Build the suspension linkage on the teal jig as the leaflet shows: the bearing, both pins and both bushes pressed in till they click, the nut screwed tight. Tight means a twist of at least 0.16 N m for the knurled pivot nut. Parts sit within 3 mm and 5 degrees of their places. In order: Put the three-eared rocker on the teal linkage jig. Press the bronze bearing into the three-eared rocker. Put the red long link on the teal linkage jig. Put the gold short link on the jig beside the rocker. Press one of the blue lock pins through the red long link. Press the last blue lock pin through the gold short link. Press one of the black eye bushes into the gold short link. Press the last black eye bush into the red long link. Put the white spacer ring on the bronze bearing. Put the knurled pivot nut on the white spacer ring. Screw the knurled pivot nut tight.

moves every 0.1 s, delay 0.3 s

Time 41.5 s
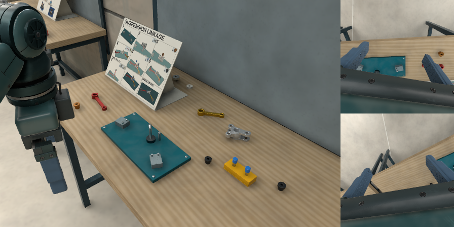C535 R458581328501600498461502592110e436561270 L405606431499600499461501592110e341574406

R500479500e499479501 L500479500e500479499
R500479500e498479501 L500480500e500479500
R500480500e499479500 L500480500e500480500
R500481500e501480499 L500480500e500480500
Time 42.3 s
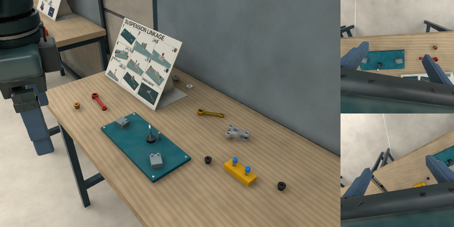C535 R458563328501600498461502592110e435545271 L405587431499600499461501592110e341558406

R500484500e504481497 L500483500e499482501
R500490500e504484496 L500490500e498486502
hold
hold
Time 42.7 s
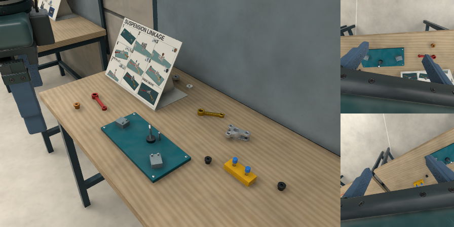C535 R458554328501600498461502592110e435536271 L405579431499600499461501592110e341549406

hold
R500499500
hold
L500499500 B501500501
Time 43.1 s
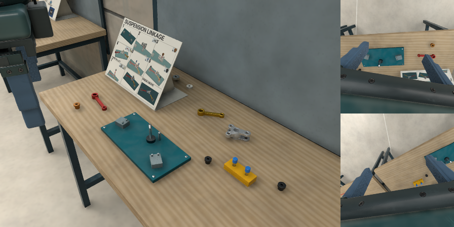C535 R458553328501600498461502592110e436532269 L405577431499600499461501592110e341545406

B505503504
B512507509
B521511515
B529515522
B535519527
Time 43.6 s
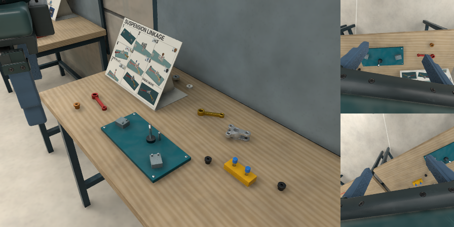C535 R459552331501600498459502591110e438532273 L405577433500600499460501592110e341545408

B540523531
B546526535
B550529539
B554531541
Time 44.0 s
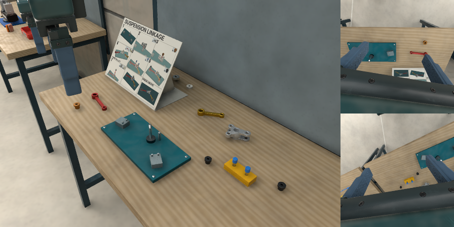C535 R466552353501600498452502588110e449532292 L403577450500600499453501588110e342545420

B556532543
B558533545
B558534546
B558534546
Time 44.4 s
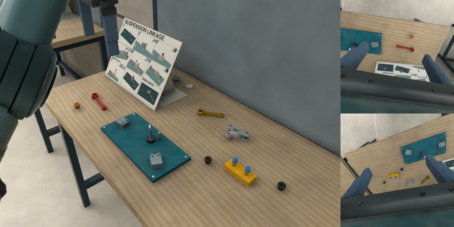C535 R473552388501600498441502581110e464532326 L398577476500600499442501581110e341545438

B557533544
B554531542
B551529539
B547526536
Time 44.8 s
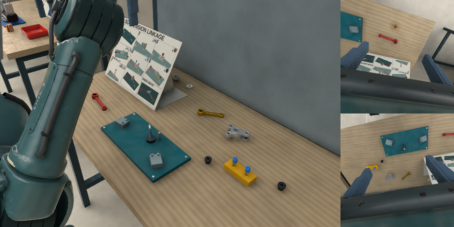C535 R474553428502600498431502572110e475532364 L388577504500600499431501572110e337545458

B542523532
B536520528
B529516522
B521512517
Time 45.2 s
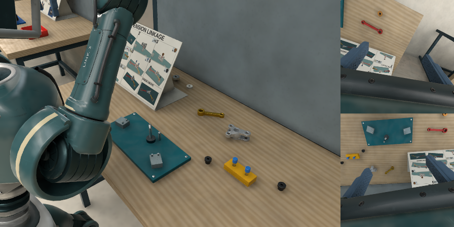C535 R472553459502600498423502564110e479532397 L378577526500600499423501564110e332545474

B514508511
B507503505
hold
hold
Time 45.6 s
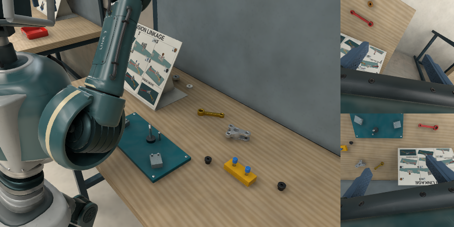C535 R469553475502600498419503559110e480532412 L372577536500600498420501560110e329545482

hold
hold
hold
L500500500
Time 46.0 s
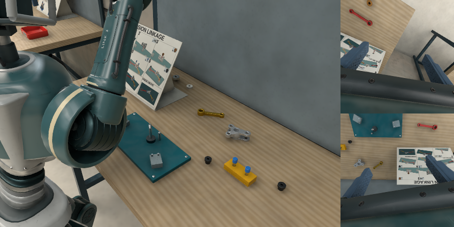C535 R470552474502600499419502559110e480532413 L372577535500600499420501559110e329545482

hold
hold
R508509498500503500460
R518519496500507500460
R528527493500511500460
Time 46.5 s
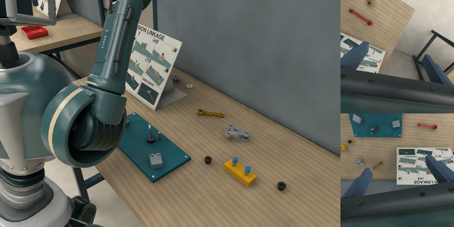C535 R470552475502600499419502559110e480532413 L372577536500600499420501559110e329545482

R534532492500513500465
R537536492500514500500
R537537491500515500500e530506480
R537536490500515500500e526506480
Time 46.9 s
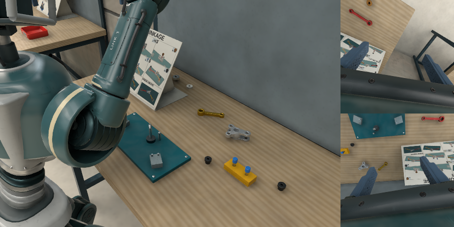C535 R478562472502600498427503569084e490532408 L372577536500600499420501559110e329545482

R536535490500514500500e525509482
R536535489500514500500e524511483
R536535489500514500500e522511484
R535535489500514500500e520512485
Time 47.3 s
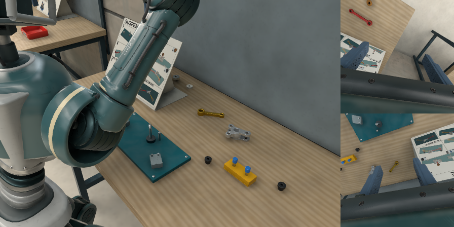C535 R496580467501600498447502585063e506536398 L372577536500600499420501559110e329545482

R536536489500514500500e519513487
R536537490500514500500e517514488
R536536491500514500500e519519490
R535536491500514500500e521523491
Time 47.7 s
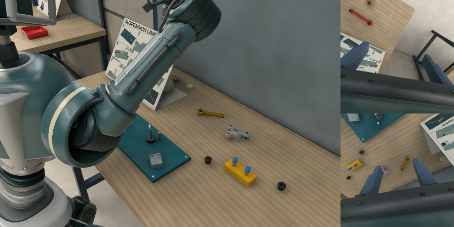C535 R511596461501600498467502594063e516542391 L372577536500600499420501559110e329545482

R535536491500514500500e521526491
R537536491500514499500e519527491
R539535490500515499500e516525492
R537536489500515500500e516527492
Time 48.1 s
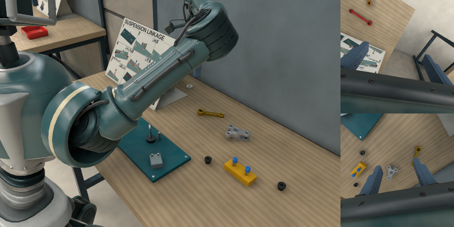C535 R526613457500600498488502599063e525552387 L372577536500600499420501559110e329545482

R536537488500514500500
R537537489500514500500
R537535489500514499500e509523496
R536535489500514499500e509527497
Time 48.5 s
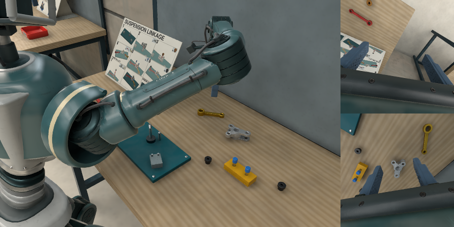C535 R542629452499600497511503599063e532564384 L372577536500600499420501559110e329545482

R534534490500514500500e506523499
R527527492500511500500
R519517494500507499500
R509508497
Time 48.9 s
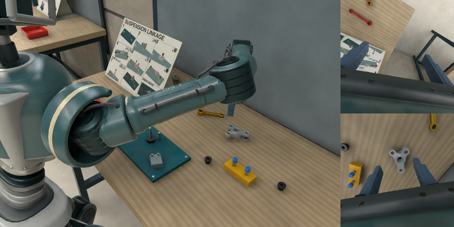C535 R555643448499600497530503595063e535572383 L372577536500600499420501559110e329545482

R502502500501501500500
hold
R500500500
R500501500500500499485
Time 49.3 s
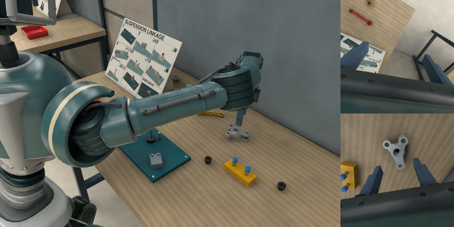C535 R562650446499600498539503592063e536577383 L372577536500600499420501559110e329545482

R500506500
R501513500
R501521500
R501526501
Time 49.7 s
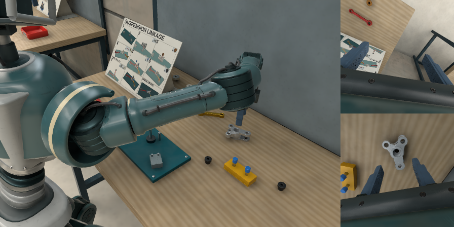C535 R562651446500600498539502592050e536577383 L372577536500600499420501559110e329545482

R500528501
R500527500
R500522500
R500515500
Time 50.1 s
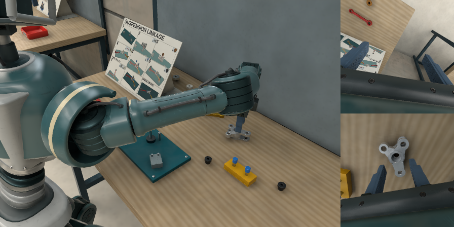C535 R562662446499600498539502592048e536583385 L372577536500600499420501559110e329545482

R500508500
hold
hold
hold
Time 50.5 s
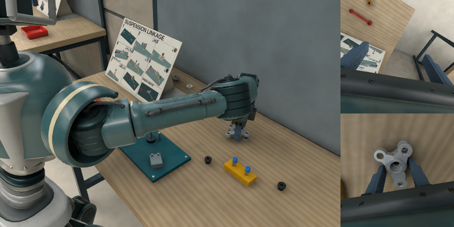C535 R562669446499600498539502592048e536586386 L372577536500600499420501559110e329545482

R500500500500500500460
R500500500500500501460
R500500500500500501460
R500500500500500500464
hold
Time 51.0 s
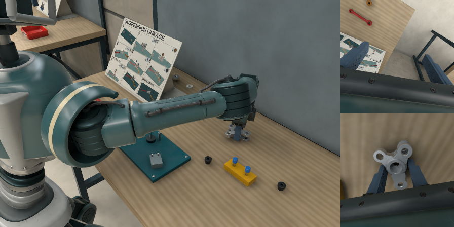C535 R562669446499600498539502592036e536586386 L372577536500600499420501559110e329545482

hold
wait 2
R499492500
R498483500
R497474501e499484496
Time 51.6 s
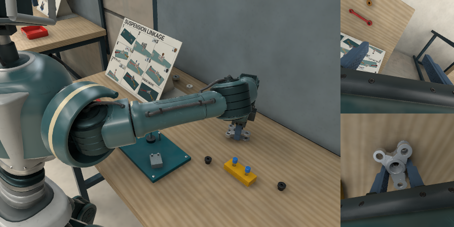C535 R562669446499600498539502592035e536586387 L372577536500600499420501559110e329545482

R495471502500502500500
R493477502499508500500
R492486501499514500500
R490491501500517500500
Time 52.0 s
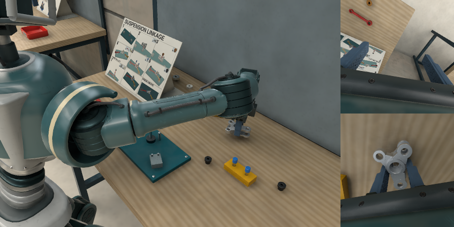C535 R561661447499600498539502592035e536580385 L372577536500600499420501559110e329545482

R488491502500518500500
R486492502500518500500e501500495
R486492502500517500500
R486492501500518501500
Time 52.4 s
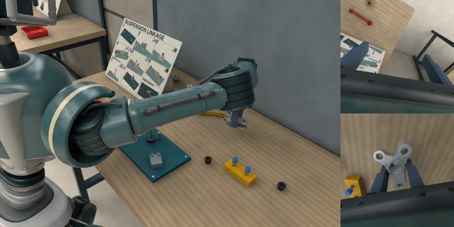C535 R557655447499600498555502583035e536578384 L372577536500600499420501559110e329545482

R486491502500518500500
R486491503500517500500
R486492503500517500500
R487491503500518500500
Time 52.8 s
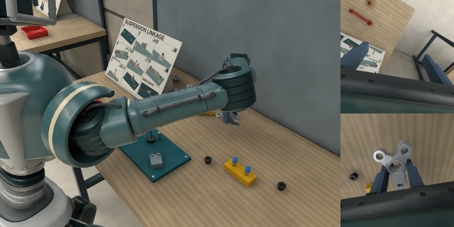C535 R549651449498600498578503562035e536576382 L372577536500600499420501559110e329545482

R487491503500518500500
R486491502500518500500
R486491502500518500500
R486492502500517501500e497490501
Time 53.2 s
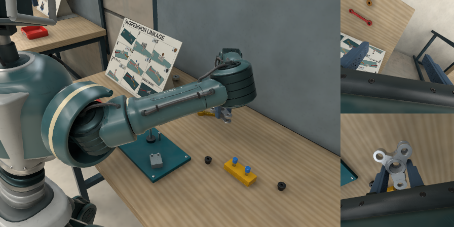C535 R542647452498600499592502538035e535573382 L372577536500600499420501559110e329545482

R486492502500517501500
R486492502500518500500
R485494502500518500500
R485495501500518500500
